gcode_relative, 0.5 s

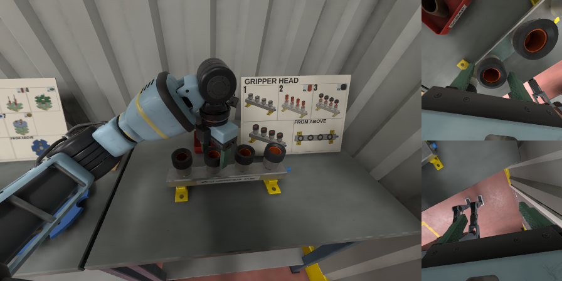R 331 -397 310, 0 0 -100, 0 -100 0, 110. L 495 36 139, -1 0 -100, -69 -72 1, 71. Base. Head 7 41. Camera 203 10 454, 74 9 -66, 12 -99 0

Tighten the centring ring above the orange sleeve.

T2 G91 G1 X0.0 Y0.0 Z0.0 A0.0 B0.0 C0.6 S63.3
